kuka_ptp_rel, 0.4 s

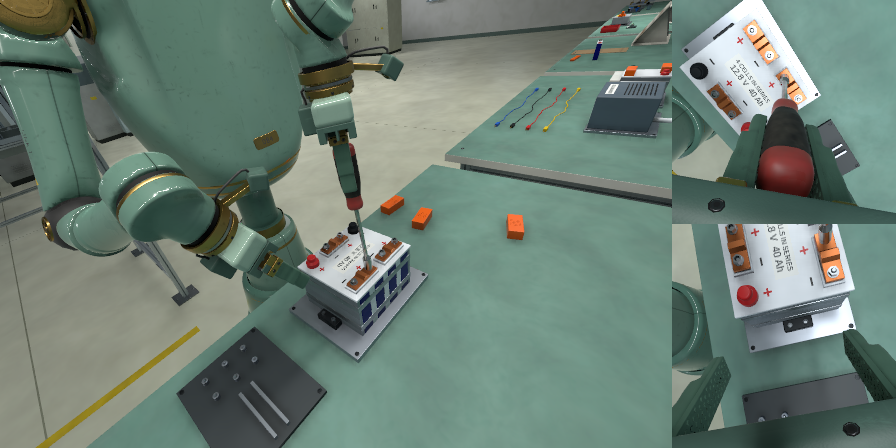R joints 5 19 -8 113 96 -127 -19, 346 -170 200, 1 50 -86, 100 -1 0, 94. L joints 106 -2 -121 91 -98 69 -69, 399 -42 304, 8 1 -100, 68 -73 5, 29. Torso joints 526. Base. Camera 680 -335 504, -61 55 -57, 73 66 -15

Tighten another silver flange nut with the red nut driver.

L: PTP_REL {A1 1.27, A2 0.03, A3 -1.38, A4 1.34, A5 1.12, A6 -2.08, A7 -46.40}
L: GRIP(19.9)
